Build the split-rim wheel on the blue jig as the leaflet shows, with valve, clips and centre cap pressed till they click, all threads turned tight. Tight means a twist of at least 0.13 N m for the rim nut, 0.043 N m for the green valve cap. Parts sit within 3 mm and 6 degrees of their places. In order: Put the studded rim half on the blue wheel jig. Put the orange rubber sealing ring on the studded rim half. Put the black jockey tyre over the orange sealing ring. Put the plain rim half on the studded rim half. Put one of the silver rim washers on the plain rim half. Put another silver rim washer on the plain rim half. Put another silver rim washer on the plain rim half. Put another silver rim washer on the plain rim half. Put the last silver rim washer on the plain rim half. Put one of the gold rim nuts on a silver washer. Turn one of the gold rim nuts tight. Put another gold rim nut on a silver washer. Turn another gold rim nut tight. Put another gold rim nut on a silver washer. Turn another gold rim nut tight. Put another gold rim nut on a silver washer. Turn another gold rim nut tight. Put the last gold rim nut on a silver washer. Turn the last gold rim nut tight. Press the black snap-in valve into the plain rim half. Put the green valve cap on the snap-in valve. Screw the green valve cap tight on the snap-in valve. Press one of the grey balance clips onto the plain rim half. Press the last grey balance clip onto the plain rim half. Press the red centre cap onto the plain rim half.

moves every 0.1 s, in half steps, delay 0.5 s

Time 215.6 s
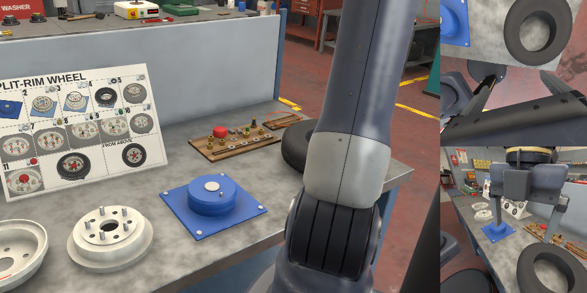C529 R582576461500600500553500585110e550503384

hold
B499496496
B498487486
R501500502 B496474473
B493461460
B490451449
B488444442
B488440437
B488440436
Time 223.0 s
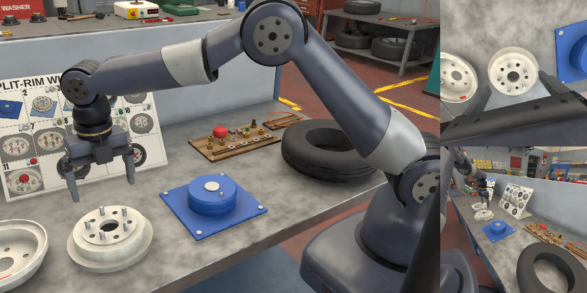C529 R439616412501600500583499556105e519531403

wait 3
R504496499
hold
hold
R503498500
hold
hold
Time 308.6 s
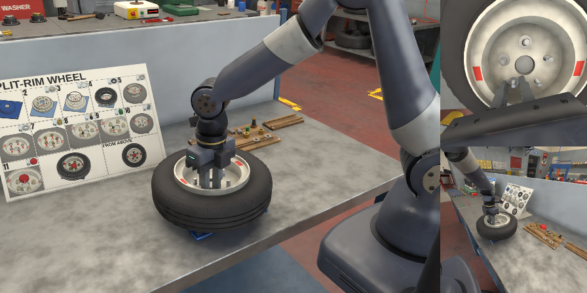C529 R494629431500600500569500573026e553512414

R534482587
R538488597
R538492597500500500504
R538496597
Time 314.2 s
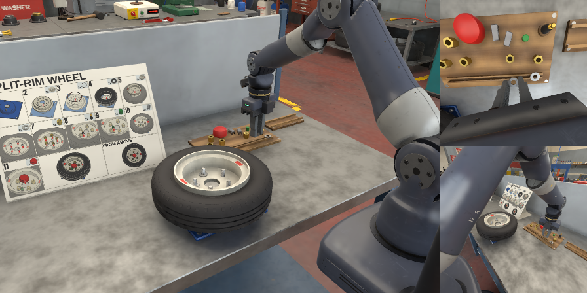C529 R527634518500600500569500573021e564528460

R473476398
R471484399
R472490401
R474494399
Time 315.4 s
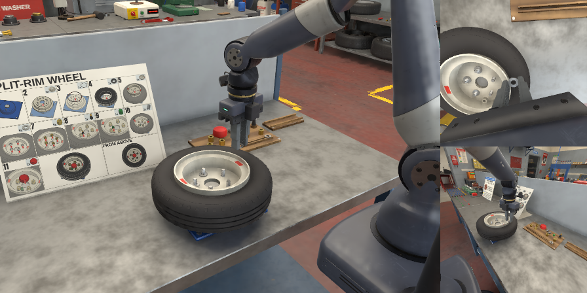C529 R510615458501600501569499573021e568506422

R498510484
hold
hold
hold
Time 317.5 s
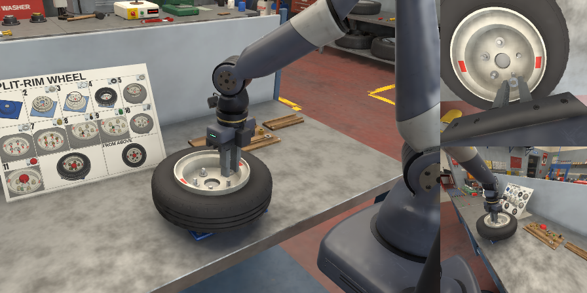C529 R505620437500600500569500573021e564506414

hold
hold
hold
hold
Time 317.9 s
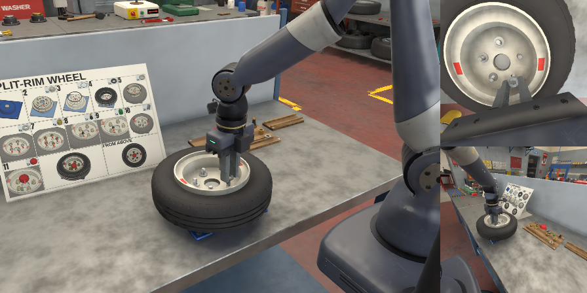C529 R505624437500600500569500573021e562507415

hold
R502498503
R502498506
hold
hold
R503500500
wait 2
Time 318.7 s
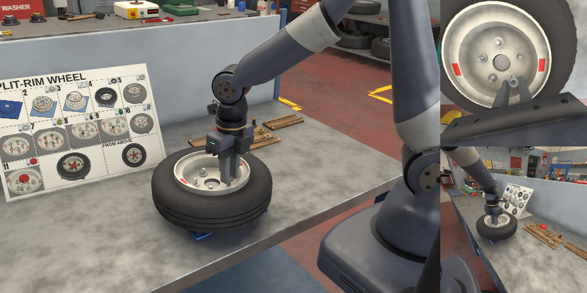C529 R504624437500600500569500573021e562507416

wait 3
R500500500
R499502498
R500510497
R503518500
R501522502
R501522502
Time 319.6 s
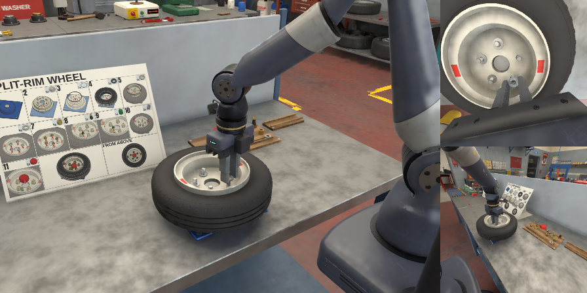C529 R504624438500600500569500573021e562507416

hold
R503504500
hold
hold
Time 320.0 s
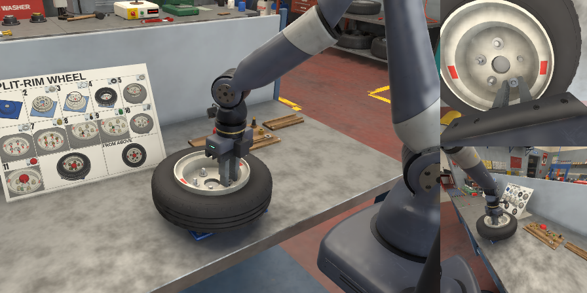C529 R504627438500600500569500573021e560508416

R503498500500500500514
R503498500500500500506
hold
hold
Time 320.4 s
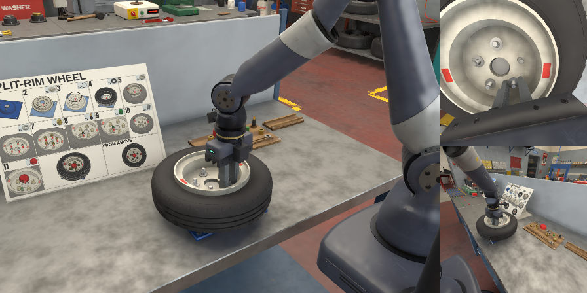C529 R504629438500600500569500573021e558509417

hold
hold
R502474499
R501448502
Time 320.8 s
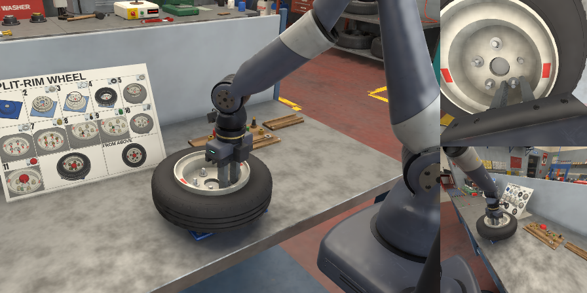C529 R504629438500600500569500573027e558509417

R506440515
R514450532
R521468562
R528484587
R535496599
R539498601500500500504
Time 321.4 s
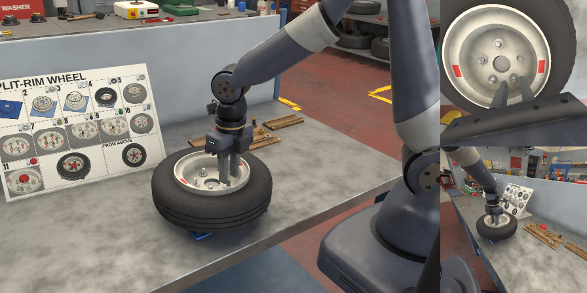C529 R504622438500600500569500573027e562507416

R542498601
R542496599
R537500595502500499497
R534502592
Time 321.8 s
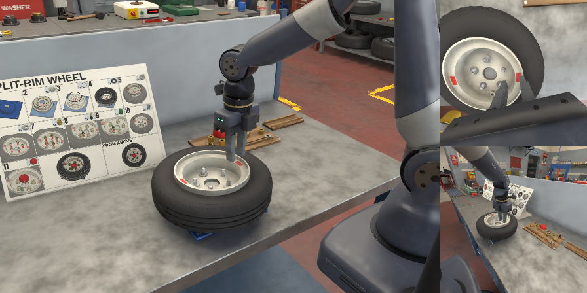C529 R509616453500600500569500573027e567505419

R534506592
R536508591
R536512588
R534514587
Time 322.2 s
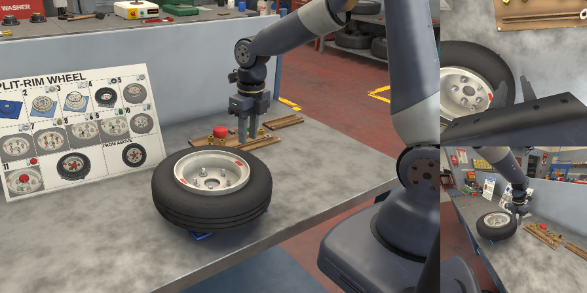C529 R518616475500600499569500573031e569507428

R530516583
R529516575501500502505
R529520571
R529528568
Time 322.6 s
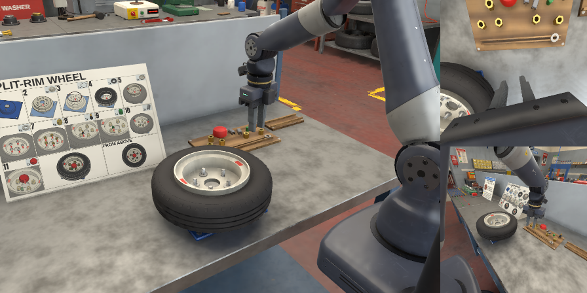C529 R525618495500600499569500573028e569511438

R526538561502500499497
R523542550
R515540534
R510534517
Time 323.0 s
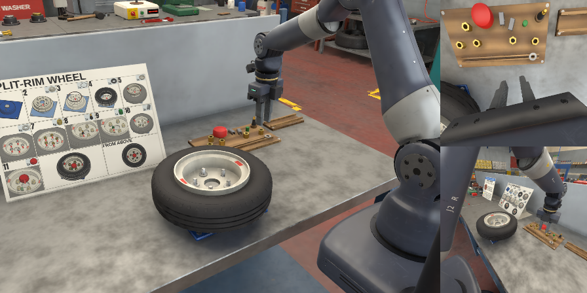C529 R532622512500600499569501573032e569518450

R505520504
R502506499
hold
hold
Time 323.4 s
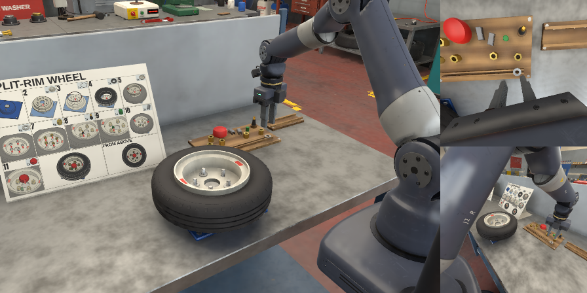C529 R537631526500600500569500573030e569527462

R502498499
hold
hold
R502498496
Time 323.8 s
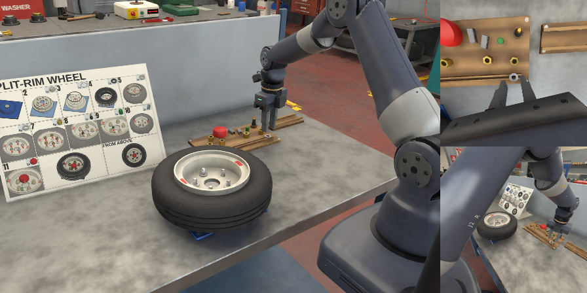C529 R538634526500600500569500573030e569529463

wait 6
R500508500
R500520500
R502522499
R503516498
R502516499
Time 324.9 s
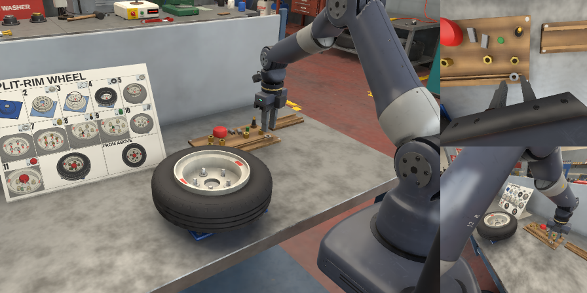C529 R538634526500600500569500573030e569528463

R502516499
R502510499
hold
hold
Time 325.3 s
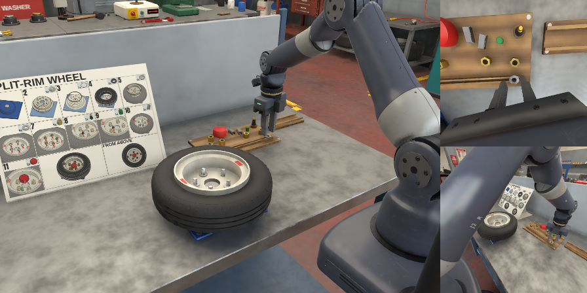C529 R538638526500600500569500573030e568530464

R502498499500500500470
hold
hold
hold
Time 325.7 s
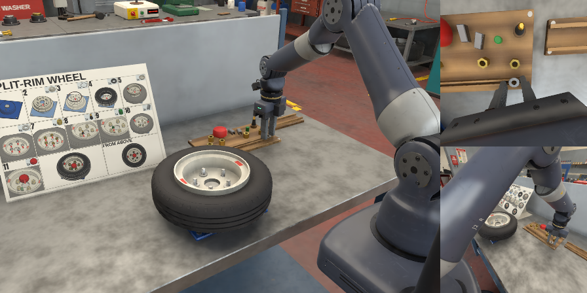C529 R538641526500600500569500573030e568532465

hold
hold
R499472498
R496446495500502500500
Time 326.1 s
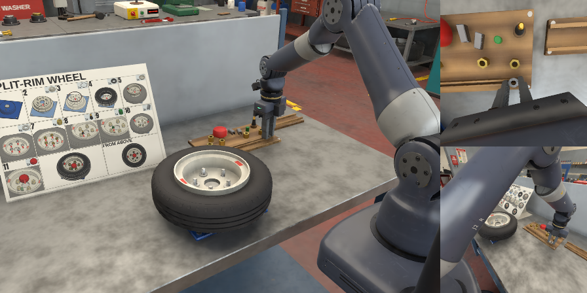C529 R538641526500600500569500573021e568532465

R489426476500506500500
R479422453500510500500
R471428432500514500500
R467442420500518500500
R463460415498520501500
R462472411498522501500
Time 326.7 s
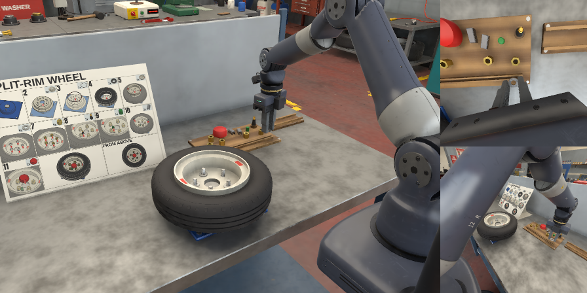C529 R536631524500600500570500571021e569526461

R460484407500522500500
R459492406500522500500
R457496407498522501500
R454494407498522501500
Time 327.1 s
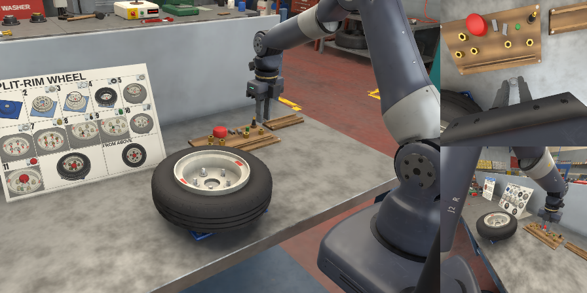C529 R530619511500600501577499563021e569518450

R456494405498522501500
R456496405498522501500
R458498409498520501500
R459498413500520500500
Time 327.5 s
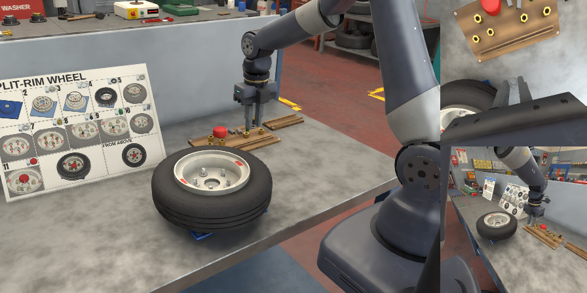C529 R521616490500600501587499549021e568512438

R463502418500518500500
R466512425498516501500
R475518444498512501500
R487518462498508501500
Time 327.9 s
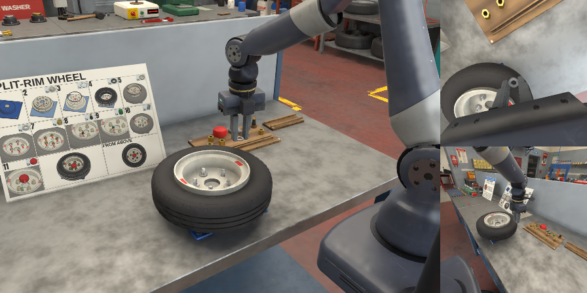C529 R510616470500600500594500534021e566508428

R497510482
R502502496500502500500
hold
hold
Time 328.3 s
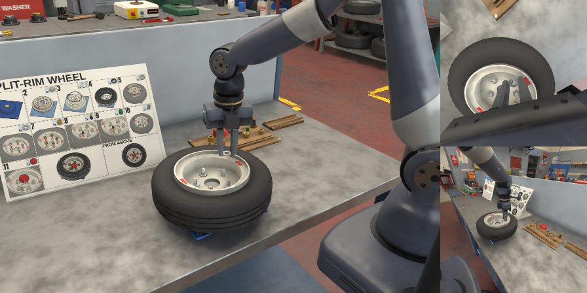C529 R502618452500600500598500521021e562508421

hold
hold
R501500502
hold
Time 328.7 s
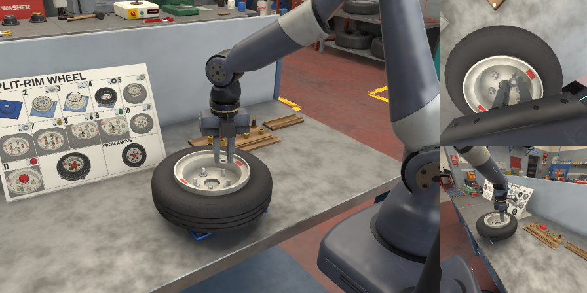C529 R501619450500600500598500519021e561508420

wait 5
R504508502
R506518501
R504520499
R503518500
R501512502
hold
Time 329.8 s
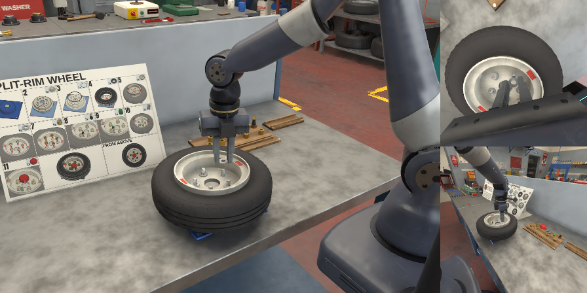C529 R501620450500600500598500519021e561508420

hold
hold
hold
hold
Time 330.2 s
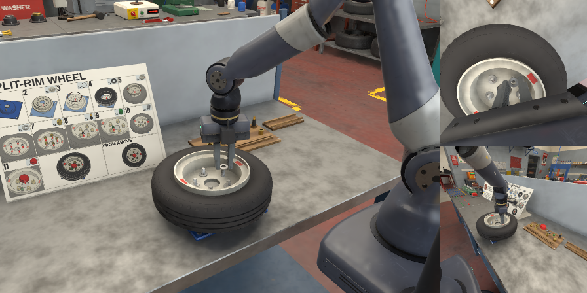C529 R501624450500600500598500519021e559510421

hold
R502498499
R500502497
R500510497
R500520500
R501522502
R504518502
R503510500
hold
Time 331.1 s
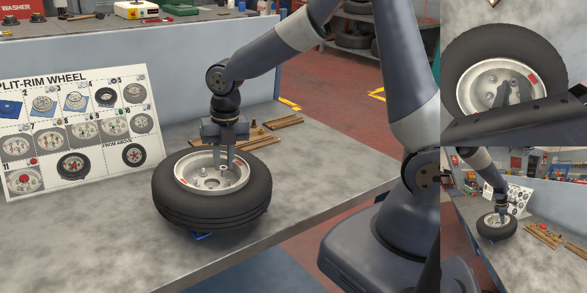C529 R501625450500600500598500519021e558510422

hold
R503498500
R503498500500500500515
R503498500500500500506
